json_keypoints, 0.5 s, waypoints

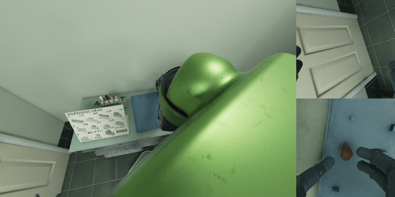R 406 -677 75, -5 2 -100, -93 37 5, 33, tips 0 -26 146, 12 25 147, -12 24 147. L 427 421 110, 68 18 -71, -68 -18 -71, 126, tips 0 75 145, 12 -74 147, -12 -74 147. Base. Head -52 55. Camera 77 -58 919, 35 -45 -82, -79 -61 0
{"right": {"points": [412.5, -679.5, 194.8, 431.1, -687.1, 73.6, 381.8, -667.4, 76.4], "thumb": [0.0, -25.8, 145.6], "index": [11.5, 24.6, 146.6], "middle": [-11.5, 24.3, 146.6]}, "left": {"points": [345.1, 398.8, 194.7, 377.4, 407.6, 58.2, 477.0, 434.3, 161.7], "thumb": [0.0, 75.2, 145.4], "index": [11.5, -74.1, 146.5], "middle": [-11.5, -74.1, 146.5]}, "base": [0.0, 0.0, 0.000], "head": [-0.909, 0.959]}

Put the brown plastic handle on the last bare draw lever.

{"right": {"points": [414.9, -679.7, 167.0, 433.4, -687.3, 45.7, 384.3, -667.7, 48.6], "thumb": [0.0, -25.8, 145.5], "index": [11.5, 24.1, 146.5], "middle": [-11.5, 24.1, 146.6]}, "left": {"points": [345.1, 399.0, 194.7, 377.3, 407.6, 58.2, 476.9, 434.4, 161.7]}, "head": [-0.907, 0.959]}
